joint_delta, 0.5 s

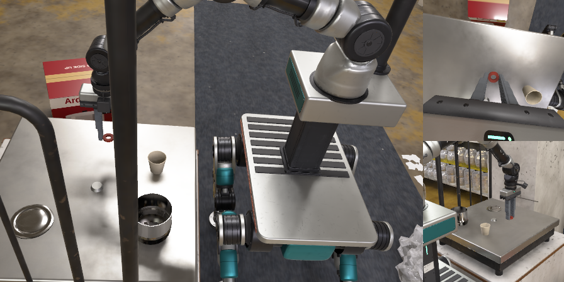R joints 88 68 -4 69 6 43 -94, 14 -616 224, 0 -1 -100, -1 100 -1, 31. Torso joints 130. Camera 876 -440 1025, -73 11 -67, 4 99 12

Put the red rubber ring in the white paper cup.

R444365508815506325536491
